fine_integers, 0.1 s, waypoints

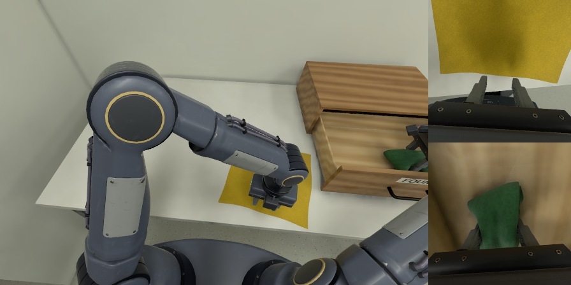R 494 -634 45, 0 -6 -100, 100 -1 0, 56. L 281 -119 57, 1 0 -100, -19 -98 0, 45. Base. Camera 47 5 636, 61 7 -79, 10 -99 0
49429,-63398,4544,21967,21822,-718,5601,28065,-11950,5674,-31231,3035,-113,4540,0,0,0

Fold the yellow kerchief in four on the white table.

49429,-63405,4621,22047,21668,-784,9974,28054,-11951,5676,-31267,3002,-123,4540,71,32,-3
